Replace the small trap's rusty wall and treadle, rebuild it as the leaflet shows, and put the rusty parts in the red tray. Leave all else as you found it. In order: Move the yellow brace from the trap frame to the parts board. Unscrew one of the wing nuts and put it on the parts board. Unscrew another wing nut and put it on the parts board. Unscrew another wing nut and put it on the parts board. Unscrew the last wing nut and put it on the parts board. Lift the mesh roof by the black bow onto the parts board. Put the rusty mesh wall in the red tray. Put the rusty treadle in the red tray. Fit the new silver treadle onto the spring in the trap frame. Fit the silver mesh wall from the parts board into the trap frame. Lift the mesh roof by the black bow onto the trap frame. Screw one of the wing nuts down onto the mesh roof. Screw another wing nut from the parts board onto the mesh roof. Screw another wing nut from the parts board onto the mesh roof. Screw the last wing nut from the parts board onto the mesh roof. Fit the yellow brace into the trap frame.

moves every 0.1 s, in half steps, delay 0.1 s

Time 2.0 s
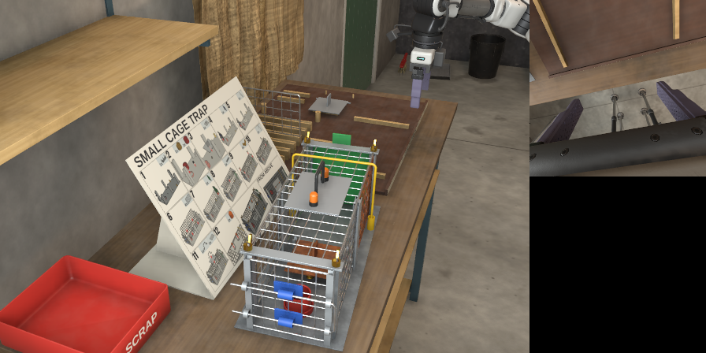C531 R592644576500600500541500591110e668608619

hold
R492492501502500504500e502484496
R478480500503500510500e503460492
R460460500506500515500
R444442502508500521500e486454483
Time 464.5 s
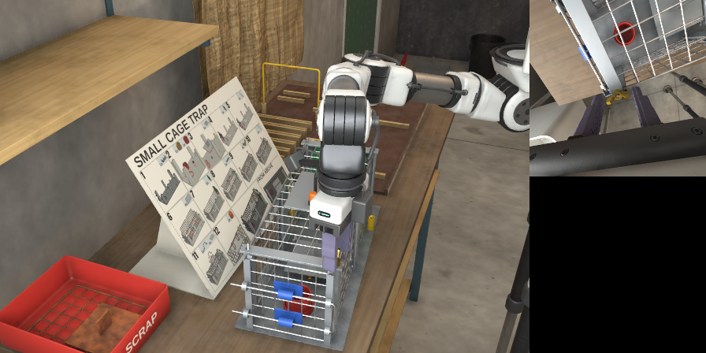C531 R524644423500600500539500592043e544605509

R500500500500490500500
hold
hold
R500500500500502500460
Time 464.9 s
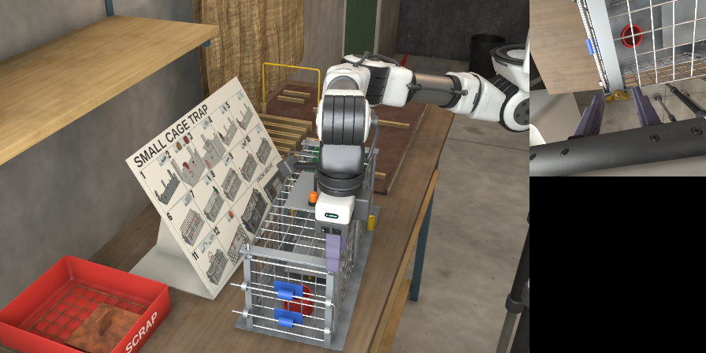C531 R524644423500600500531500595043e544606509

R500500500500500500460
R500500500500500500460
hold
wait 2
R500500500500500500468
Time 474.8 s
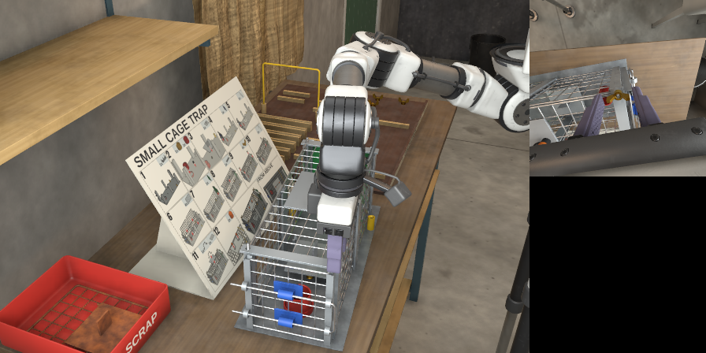C531 R524645423500600500478500402043e547596510

R500498500500406500500
R500500500500394500500
R500500498500392500500
R500500498500390500500
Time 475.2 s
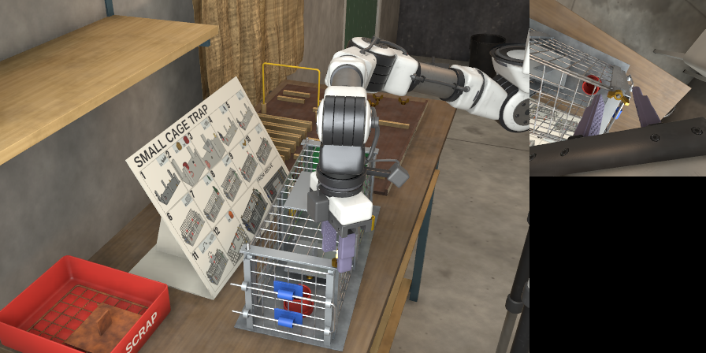C531 R524645423500600500542500409043e546598510

R500500498500390500500
R500502500500390500500
R498500500500392500500
R500500500500392500500
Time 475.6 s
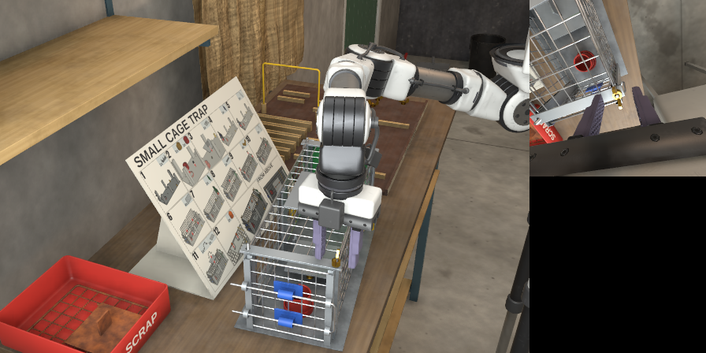C531 R524645423500600500594500465043e545601510

R500500500500390500500
R500500500500390500500
R500500500500390500500
R502500500500390500500
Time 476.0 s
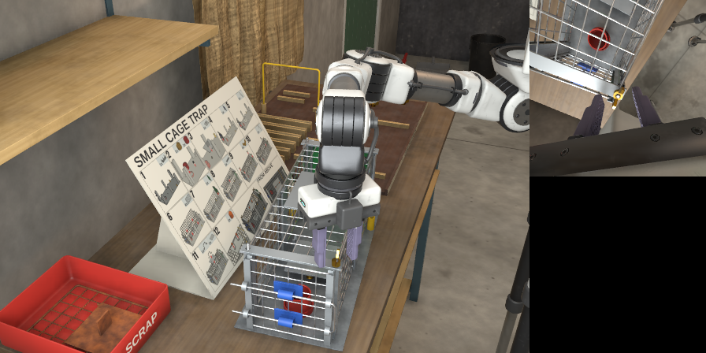C531 R524645423500600500591500540043e544603510

R500502500500392500500
R498500500500406500500
R498500500500426500500
R500500500500456500500
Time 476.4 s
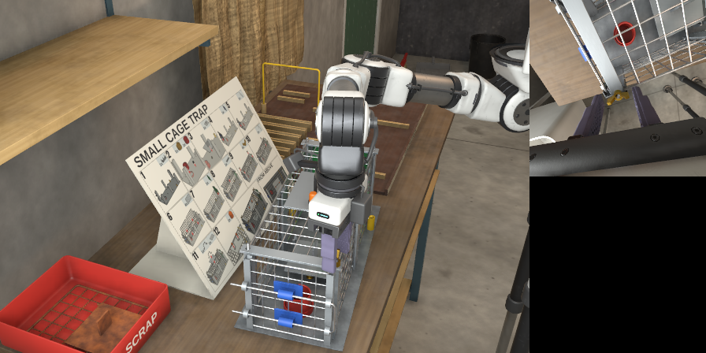C531 R524645423500600500543500590043e544605509

R500500500500482500500
R500500500
hold
R500500500500500500460
R500500500500500500460
R500500500500500500460
hold
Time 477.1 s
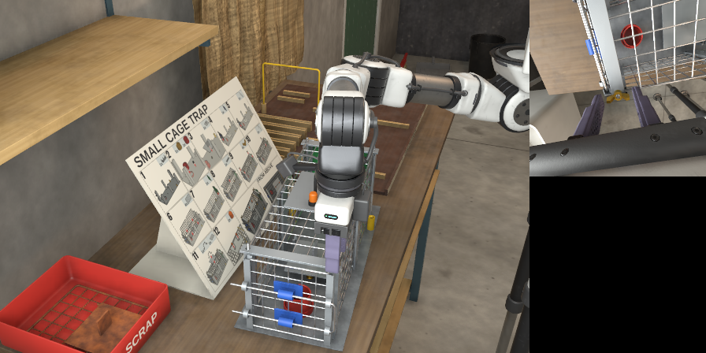C531 R524645423500600500530500595043e544606509

R500500500500500500463
hold
R500500500500504500500
R500500500500532500500
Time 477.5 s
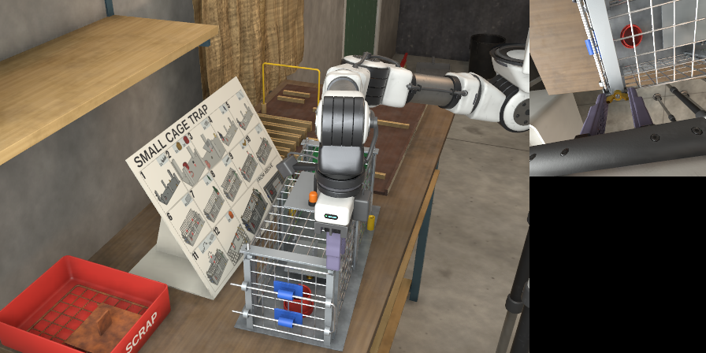C531 R524645423500600500530500595031e544606509

R500500500500568500500
R500500500500592500500
R500500498500598500500
R500500498500598500500e502498500
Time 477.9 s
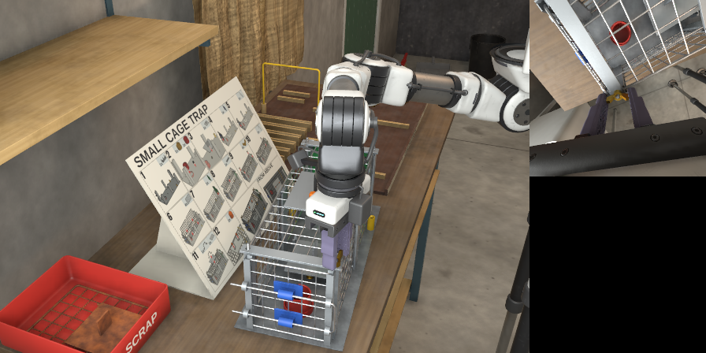C531 R524645423500600500565500576031e544605510

R500500498500598500500
R500500498500600500500
R500500498500600500500
R500500498500598500500
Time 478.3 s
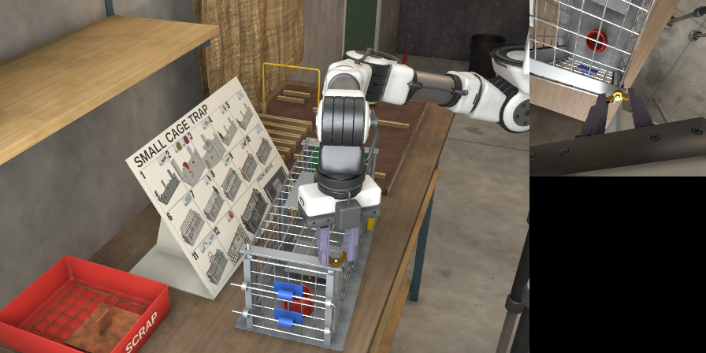C531 R524645423500600500599500516031e544604510

R500500498500596500500
R500500498500578500500
R500500498500552500500
R500500498500534500500
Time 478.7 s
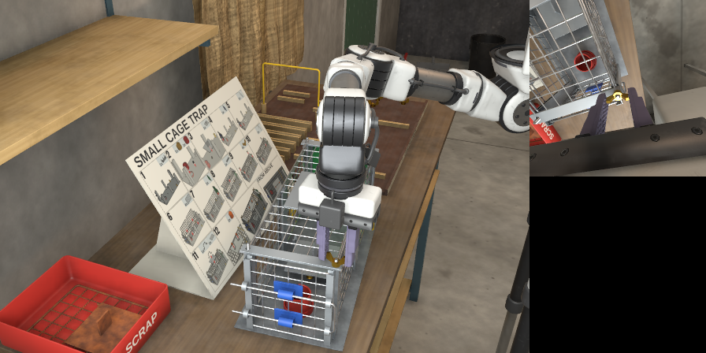C531 R524645423500600500589500454031e545601510

R500500498500528500500
R500500498500528500500
R500500498500530500500
R500498498500530500500
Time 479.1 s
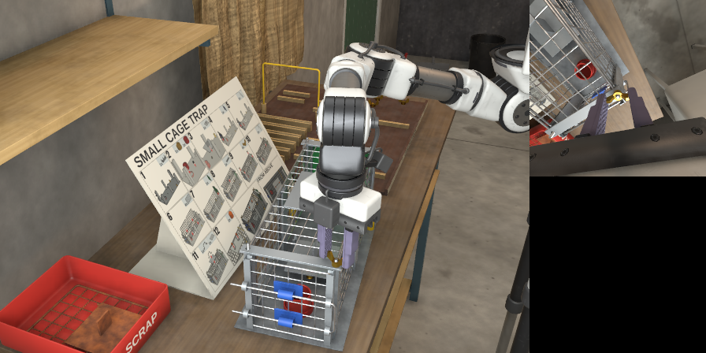C531 R524645423500600500576500435031e545600510

R498498498500528500500
R498500498500528500500
R498500498500530500500
R498500498500530500500
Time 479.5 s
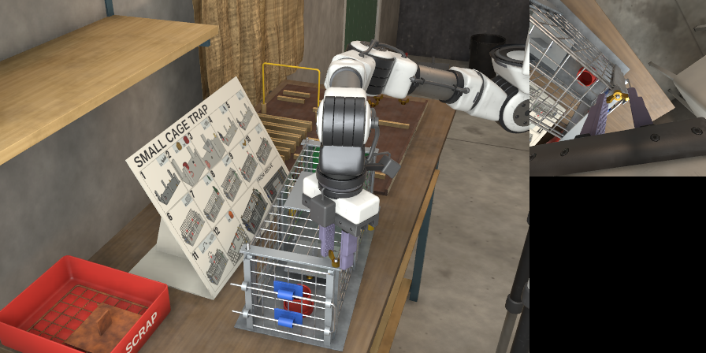C531 R524645423500600500560500420031e545600510

R498500498500528500500
R498500498500528500500
R498500498500530500500
R498500500500530500500
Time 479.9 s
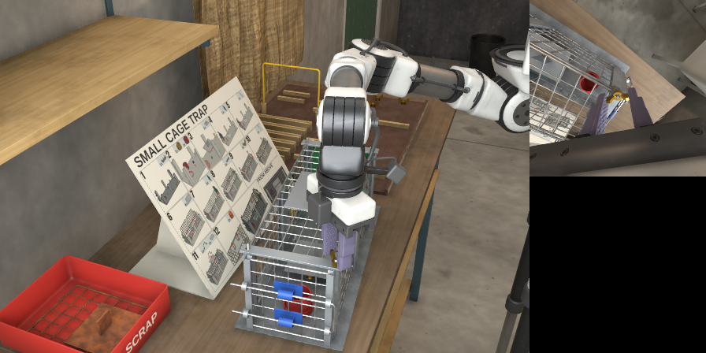C531 R524645423500600500543500410031e546599510

R498500500500530500500
R498500500500530500500
R498500498500530500500
R498500498500530500500
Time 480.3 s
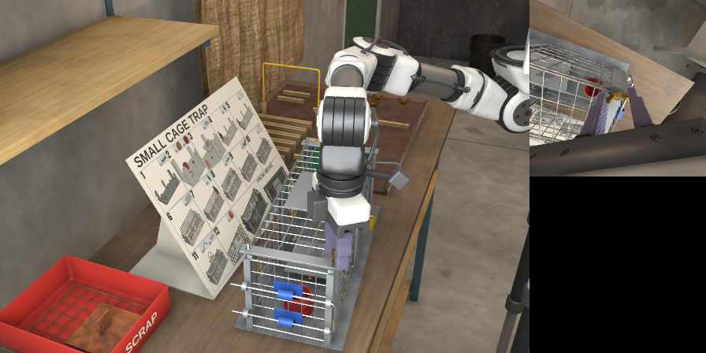C531 R524645423500600500523500403031e546598510

R498500498500530500500
R498500498500524500500
R498500498500516500500
R498500500500512500500
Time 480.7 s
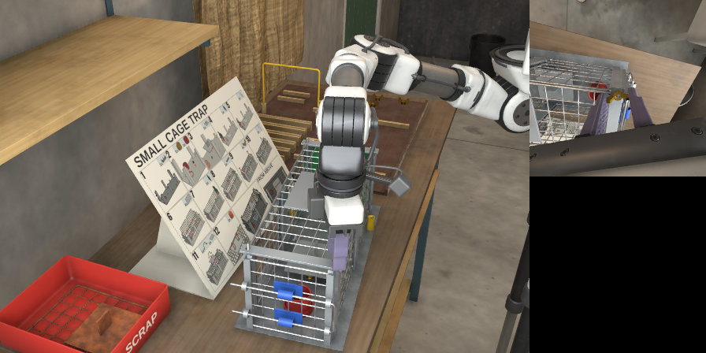C531 R524645423500600500504500400031e546597510

R498500500500510500500
R500500500500510500500
R500500500500512500500
R500500500500512500500
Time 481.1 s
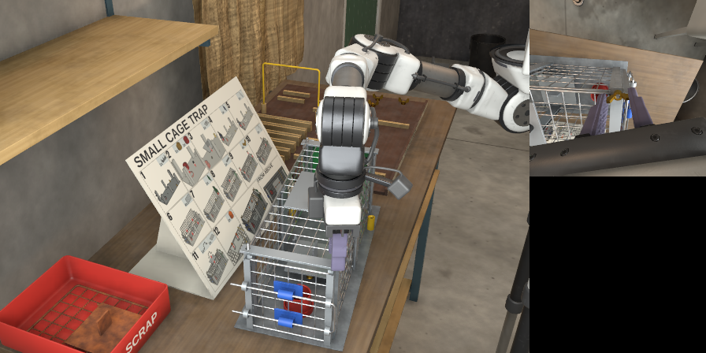C531 R524645423500600500497500400031e546597510

R500500500500512500500
R500500500500512500500
R500500500500512500500
R500500500500512500500
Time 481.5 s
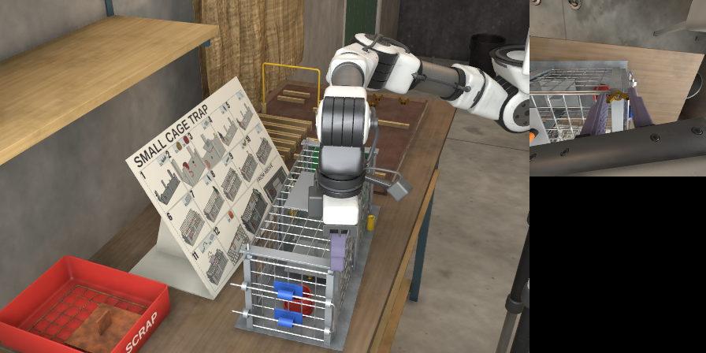C531 R524645423500600500490500401031e546596510

R500500500500496500500
hold
hold
hold
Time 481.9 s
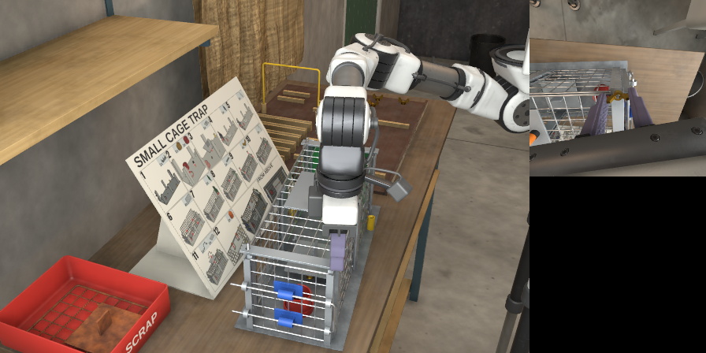C531 R524645423500600500489500401031e547596510

hold
R500500500500500500500
R500500500500504500500
R500500500500506500500
R500500500500508500500
R500500500500508500500
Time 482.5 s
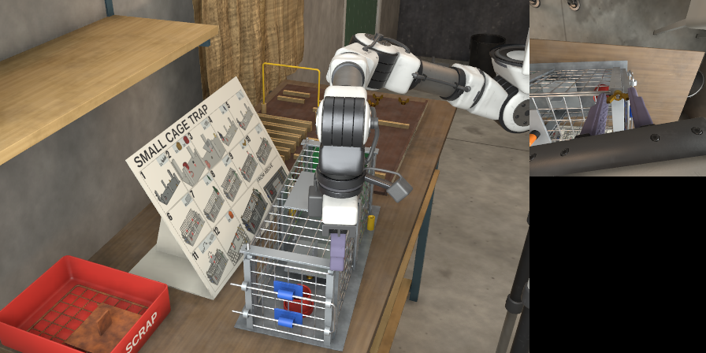C531 R524645423500600500488500401031e547596510

R500500500500508500500
R500500500500508500500
hold
hold
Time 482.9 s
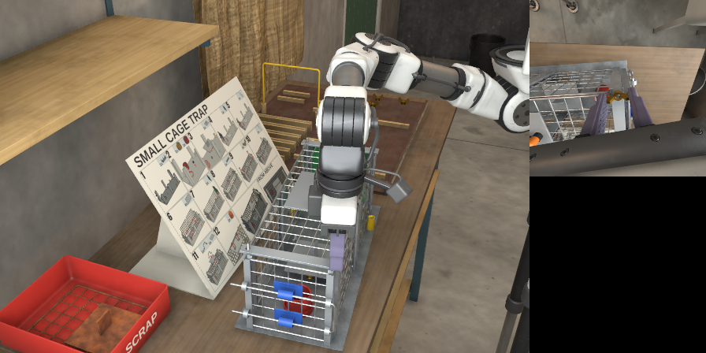C531 R524645423500600500484500401031e547596510

R500500500500504500500
hold
R500500500500506500500
R500500500500506500500
R500500500500508500500
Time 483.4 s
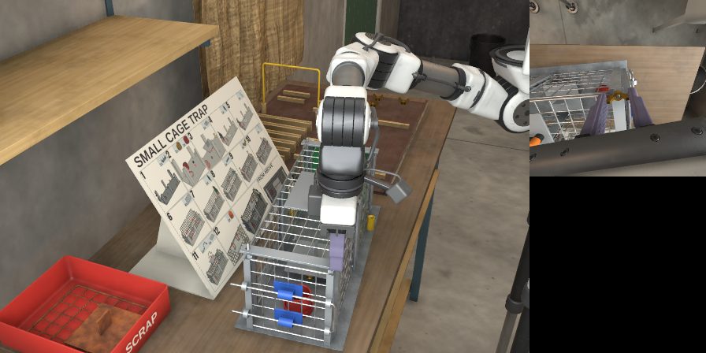C531 R524645423500600500482500402031e547596510

R500500500500508500500
R500500500500508500500
R500500500500508500500
R498500500500510500500
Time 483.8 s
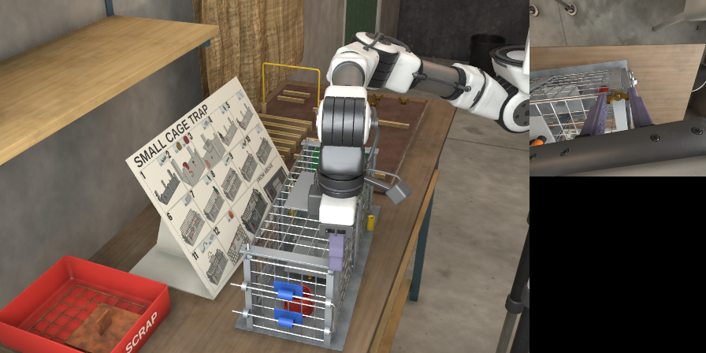C531 R524645423500600500479500402031e547596510

R498500500500510500500
R498500500500508500500
R500500500500508500500
R500500502500510500500
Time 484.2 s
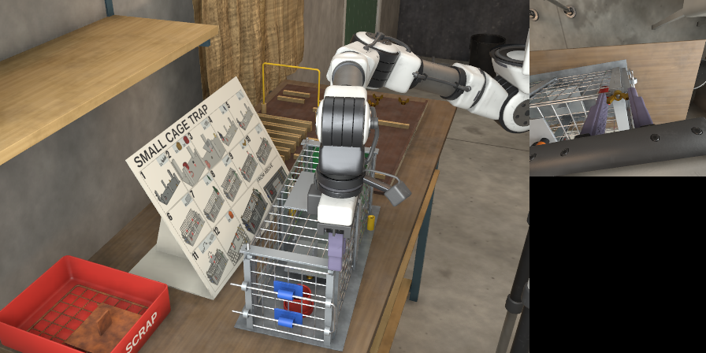C531 R524645423500600500475500403031e547596510

R500500502500510500500
R500500502500508500500
R500500502500508500500
R500500502500510500500
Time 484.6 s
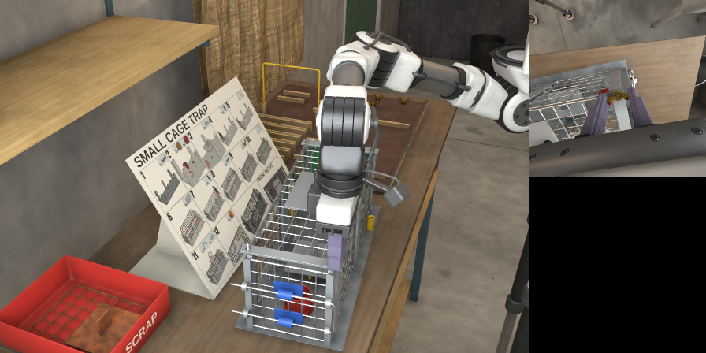C531 R524645423500600500471500404031e547596510

R500500502500510500500
R500500502500508500500
R500500502500508500500
R500500502500510500500
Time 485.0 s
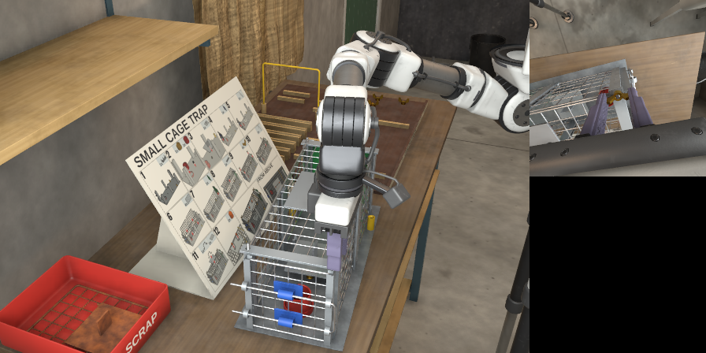C531 R524645423500600500467500406031e547595510

R500500502502510500500
R498500502502510500500
hold
R498500502500510500500
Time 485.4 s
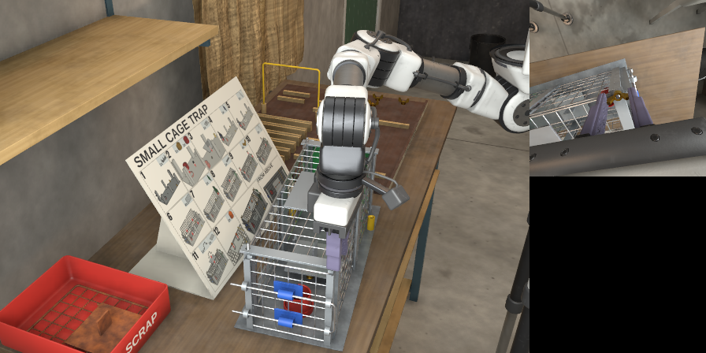C531 R524645423500600500463500407031e547595510

R498500502500510500500
R498500502500510500500
R498500502500510500500
R498500502500510500500
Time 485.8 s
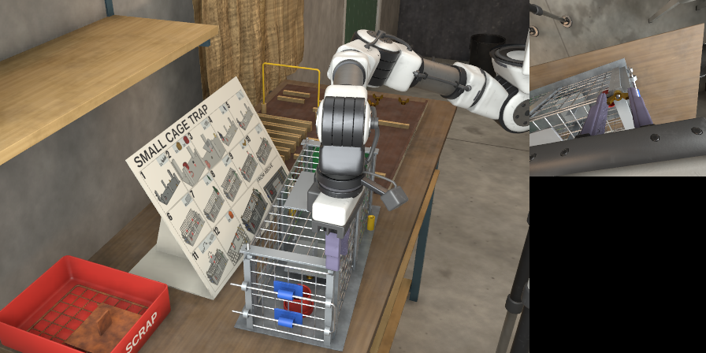C531 R524645423500600500459500409031e547595510

R498500502500508500500
R498500502502508500500
R500500502502510500500
R500500502500510500500
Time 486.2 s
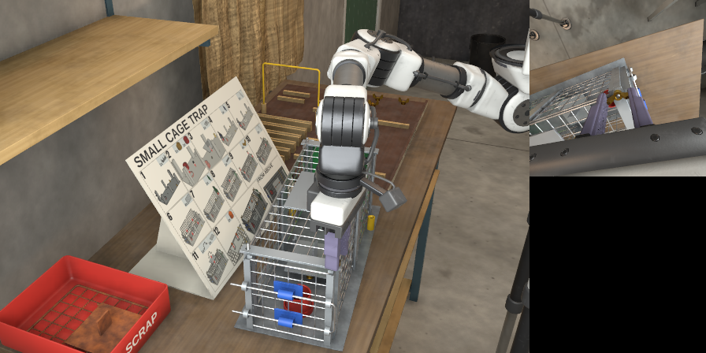C531 R524645423500600500454500411031e547595510

R500500502500508500500
R500500502500508500500
hold
hold
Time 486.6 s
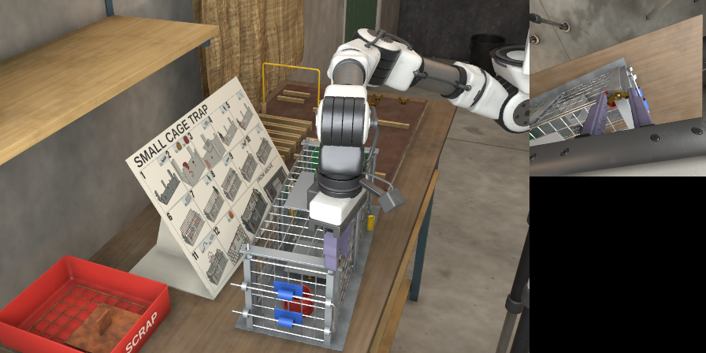C531 R524645423500600500451500413031e547595510

R500500502502504500500
R500500502502508500500
R500500502500508500500
R500500502500508500500
